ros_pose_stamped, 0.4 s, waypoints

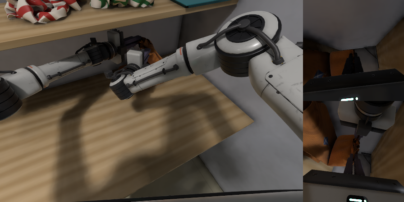R 665 -13 984, 94 -31 -13, 12 -6 99, 6. L 789 29 982, 75 -64 -14, 10 -10 99, 7. Base. Head -3 52. Camera 145 -4 1296, 62 -3 -78, -5 -100 0
right_pose: {position: {x: 0.6654, y: -0.0128, z: 0.9836}, orientation: {x: 0.614, y: 0.436, z: 0.390, w: 0.530}}
right_gripper: {position: 0.0062}
left_pose: {position: {x: 0.7885, y: 0.0287, z: 0.9818}, orientation: {x: 0.687, y: 0.313, z: 0.276, w: 0.595}}
left_gripper: {position: 0.0072}
base: {forward: 0.0000, left: 0.0000, turn_left: 0.000}
head: {pan: -0.052, tilt: 0.900}

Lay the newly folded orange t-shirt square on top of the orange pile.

right_pose: {position: {x: 0.6394, y: 0.0431, z: 0.9308}, orientation: {x: 0.651, y: 0.488, z: 0.349, w: 0.465}}
right_gripper: {position: 0.0066}
left_pose: {position: {x: 0.7612, y: 0.0884, z: 0.9300}, orientation: {x: 0.742, y: 0.332, z: 0.237, w: 0.532}}
left_gripper: {position: 0.0043}
base: {forward: -0.0003, left: 0.0000, turn_left: 0.000}
